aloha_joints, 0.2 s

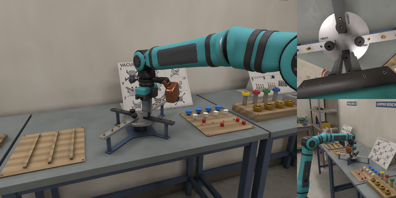R joints -16 10 89 0 80 156, 732 196 91, 0 0 -100, 64 -77 0, 23. Camera -25 487 412, 89 -35 -30, -37 -93 -2
[-0.285, 0.173, 1.559, -0.001, 1.402, 2.731, 0.21]

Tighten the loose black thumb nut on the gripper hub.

[-0.285, 0.173, 1.560, -0.001, 1.402, 2.737, 0.33]
